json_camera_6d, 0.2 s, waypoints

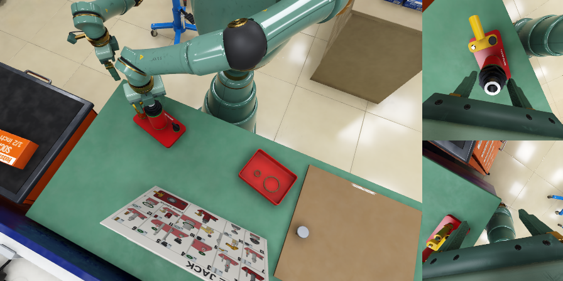R -360 -282 885, -1 37 93, -30 -89 35, 110. L -196 -115 795, -1 37 93, 94 -30 13, 67. Base. Camera 853, 1 -37 -93
{"right": {"position": [-0.360, -0.282, 0.885], "rotation": [-0.955, 0.273, -0.115, -0.296, -0.889, 0.348], "gripper": 0.110}, "left": {"position": [-0.196, -0.115, 0.795], "rotation": [-0.331, -0.878, 0.345, 0.943, -0.305, 0.130], "gripper": 0.067}, "base": [0.000, 0.000, 0.000]}

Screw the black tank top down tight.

{"right": {"position": [-0.360, -0.282, 0.885], "rotation": [-0.955, 0.273, -0.115, -0.296, -0.890, 0.347], "gripper": 0.110}, "left": {"position": [-0.196, -0.116, 0.795], "rotation": [-0.333, -0.878, 0.345, 0.943, -0.307, 0.130], "gripper": 0.058}, "base": [0.000, 0.000, 0.000]}
